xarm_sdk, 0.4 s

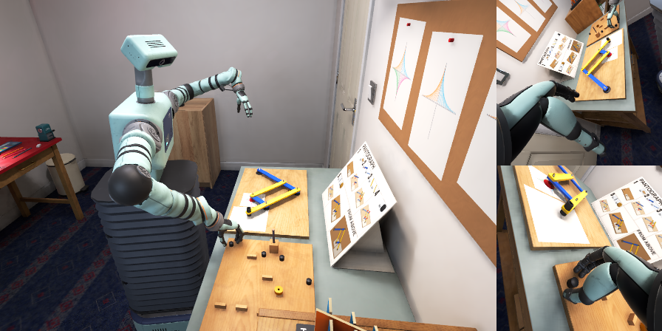R 316 -325 29, 0 0 -100, 94 35 0, 31, tips 13 17 105, 18 61 105, 4 61 105. L 420 369 273, 0 0 -100, -50 87 0, 81, tips 13 10 103, 18 -89 104, 3 -90 105. Base. Camera 348 -1105 734, 5 88 -46, 100 -8 -5
right.set_servo_cartesian([316.5, -324.8, 28.8, -180.0, 0.2, 110.3])
right.set_gripper_position(331)
right.move_thumb(12.7, 17.3, 104.6)
right.move_index(18.0, 61.3, 105.3)
right.move_middle(3.7, 61.3, 105.2)
left.set_servo_cartesian([420.2, 368.5, 272.7, 179.9, 0.1, -149.9])
left.set_gripper_position(850)
left.move_thumb(12.8, 10.3, 103.3)
left.move_index(17.8, -89.0, 104.3)
left.move_middle(3.4, -89.5, 105.2)
base.move(0.0, 0.0, 0.0)

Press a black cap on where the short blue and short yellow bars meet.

right.set_servo_cartesian([316.6, -325.3, 25.6, -179.9, 0.2, 110.3])
right.set_gripper_position(303)
right.move_thumb(12.8, 20.2, 104.6)
right.move_index(18.0, 58.8, 105.3)
right.move_middle(3.7, 58.9, 105.2)
left.set_servo_cartesian([420.1, 368.7, 272.9, 179.8, 0.1, -149.9])
base.move(0.1, -0.2, 0.0)
